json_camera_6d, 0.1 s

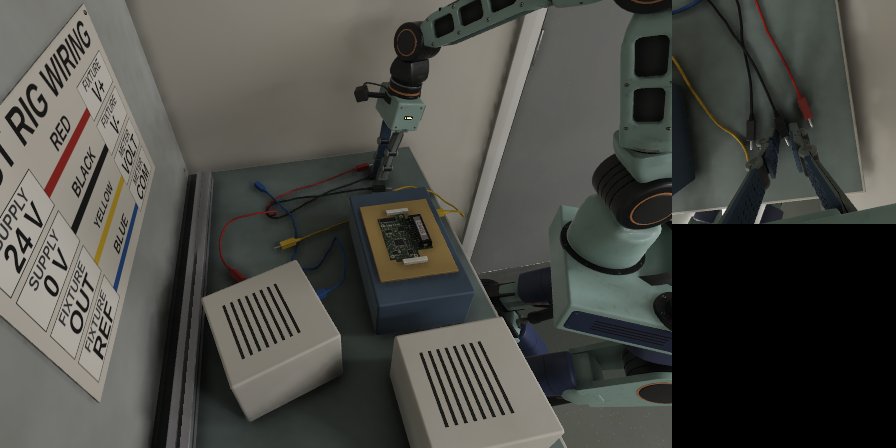R 102 -126 928, -17 73 66, -27 -68 69, 18. Base. Camera 1447, -4 -70 -71
{"arm": {"position": [0.102, -0.126, 0.928], "rotation": [-0.949, 0.061, -0.311, -0.268, -0.677, 0.686], "gripper": 0.018}, "base": [0.000, 0.000, 0.000]}

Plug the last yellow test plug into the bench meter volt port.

{"arm": {"position": [0.102, -0.126, 0.928], "rotation": [-0.949, 0.060, -0.311, -0.268, -0.677, 0.686], "gripper": 0.025}, "base": [0.000, 0.000, 0.000]}
